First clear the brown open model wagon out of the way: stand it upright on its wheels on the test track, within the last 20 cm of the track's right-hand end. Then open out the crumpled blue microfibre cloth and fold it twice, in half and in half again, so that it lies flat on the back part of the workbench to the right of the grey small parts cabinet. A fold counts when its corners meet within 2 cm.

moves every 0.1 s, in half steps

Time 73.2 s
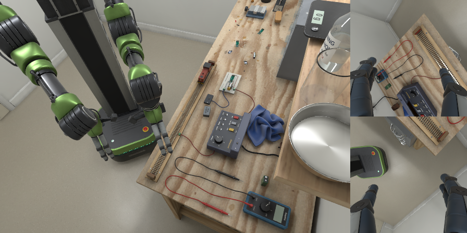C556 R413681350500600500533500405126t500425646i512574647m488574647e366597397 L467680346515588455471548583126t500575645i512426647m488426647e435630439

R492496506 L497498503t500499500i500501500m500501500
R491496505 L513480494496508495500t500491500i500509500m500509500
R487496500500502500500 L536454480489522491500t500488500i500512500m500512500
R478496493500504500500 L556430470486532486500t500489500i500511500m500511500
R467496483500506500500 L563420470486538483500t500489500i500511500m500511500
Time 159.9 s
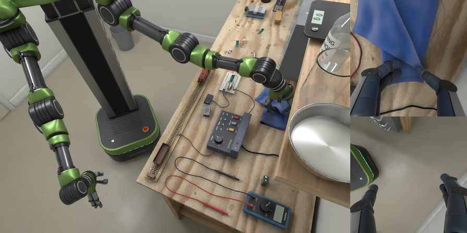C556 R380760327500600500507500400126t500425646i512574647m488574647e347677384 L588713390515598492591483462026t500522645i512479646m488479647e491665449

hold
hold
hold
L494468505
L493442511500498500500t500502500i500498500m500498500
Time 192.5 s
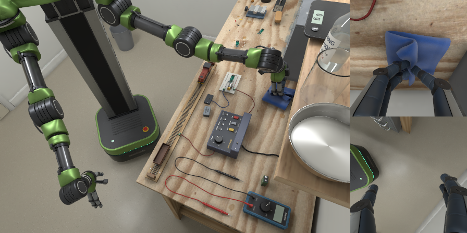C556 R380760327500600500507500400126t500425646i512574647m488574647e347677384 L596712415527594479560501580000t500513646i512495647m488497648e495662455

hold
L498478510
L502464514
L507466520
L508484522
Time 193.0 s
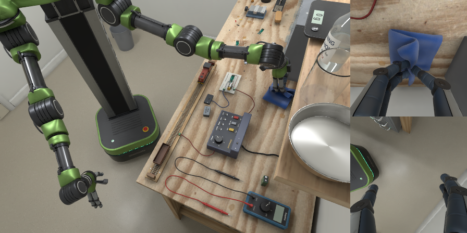C556 R380760327500600500507500400126t500425646i512574647m488574647e347677384 L598708417527594479560501580000t500513646i512495647m488497648e496661456

L507508520
L503526516
L501526510
L497518505
hold
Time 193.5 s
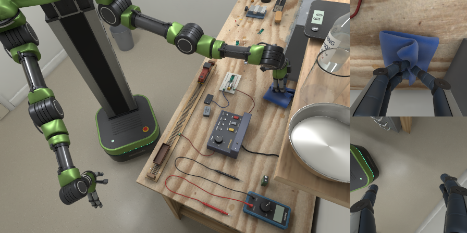C556 R380760327500600500507500400126t500425646i512574647m488574647e347677384 L599712419526594479560501580000t500513646i512495647m488497648e497659457

hold
hold
L498496507502500496500t500492497
L501494510505500493500t500495498i500501499m500502498
L502492514509500492500t500501499i500493500m500492499
L504490517511500491500t500505500i500488500m500486499
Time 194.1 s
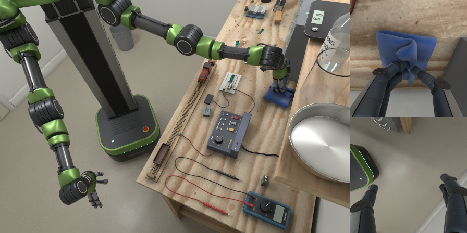C556 R380760327500600500507500400126t500425646i512574647m488574647e347677384 L600712420529594482560497580002t500513646i512493647m488495647e496661457

L508490522514500488500t500506500i500488500m500486499
L511492525515500487500t500505500
L513492528515500487500i500497500
L513488528514500488500m500498500
L508472525511500491500
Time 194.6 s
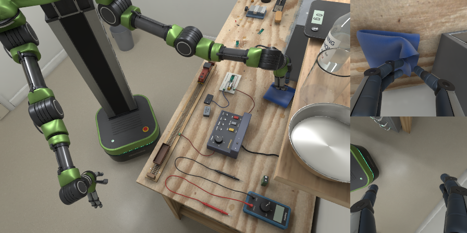C556 R380760327500600500507500400126t500425646i512574647m488574647e347677384 L604711426537592492559483579020t500519645i512482647m488482646e496663457

L501454517508502494500t500504500i500496499m500496500
L484438509506506500500t500505500m500495500
L464432501505514509500i500496500m500496500
L444434495506522516500
L430444494508530522500
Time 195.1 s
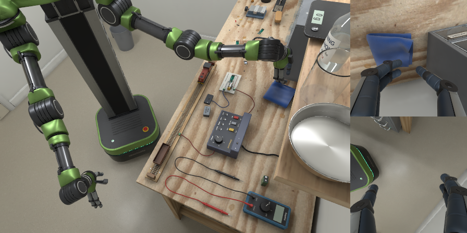C556 R380760327500600500507500400126t500425646i512574647m488574647e347677384 L600699427535594494565481573029t500524645i512478647m488477647e494669457

L425458495509532526500i500499500
L426470500511534528500
L431482506511534528500
L440490509509532526500
L454494510506522519500
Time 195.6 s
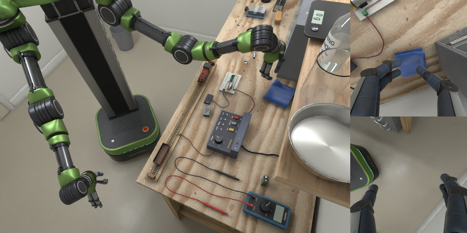C556 R380760327500600500507500400126t500425646i512574647m488574647e347677384 L584693427514599495584491553030t500524645i512477647m488477647e492675458

L468496509
L481496506
hold
hold
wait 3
L498498501
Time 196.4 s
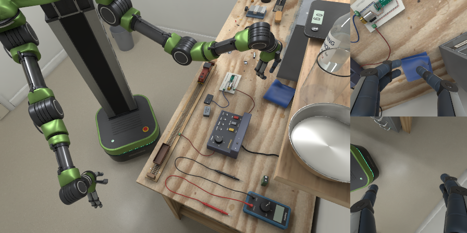C556 R380760327500600500507500400126t500425646i512574647m488574647e347677384 L580692428509599496587494549030t500524645i512477647m488477647e491677458

L500498500
hold
L498498501
hold
hold
L507502499493486495500t500508500i500491500m500491500
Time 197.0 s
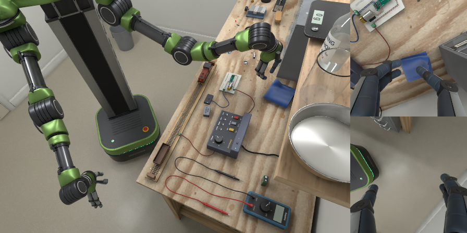C556 R380760327500600500507500400126t500425646i512574647m488574647e347677384 L581693428509599496587494549030t500524645i512477647m488477647e492677458

L517508496487474490500t500513500i500487500m500487500
L523512493482464489500
L523512491480462488500
L523512491480462488500
L522514492480462488500
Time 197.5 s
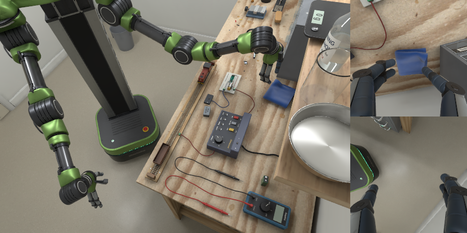C556 R380760327500600500507500400126t500425646i512574647m488574647e347677384 L586696426519597486572496570055t500537645i512465647m488465647e492676458

L523518493480462488500
L523524493480462488500
L523532493480462488500
L520538493480462488500
L516542494481464490500
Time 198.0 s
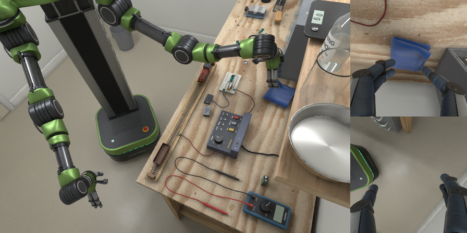C556 R380760327500600500507500400126t500425646i512574647m488574647e347677384 L592702423533592479547503588056t500537645i512464647m488464647e492675459

L513544497484468490500
L506546500489478493500
L495546504
L491540505
L491530505
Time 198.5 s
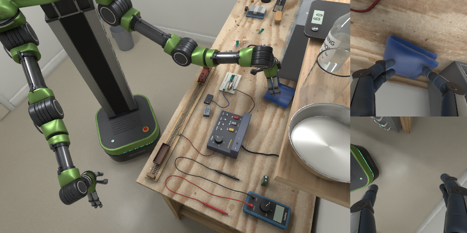C556 R380760327500600500507500400126t500425646i512574647m488574647e347677384 L594713423540589478533509594056t500537645i512464647m488464647e491679459

L497518503
L500510500
L509504495
L517500489
L521498485
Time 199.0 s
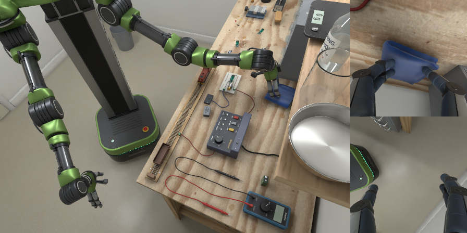C556 R380760327500600500507500400126t500425646i512574647m488574647e347677384 L596716422540589478534508594056t500537645i512464647m488464647e492677459

L520496486
L512496492
hold
hold
hold
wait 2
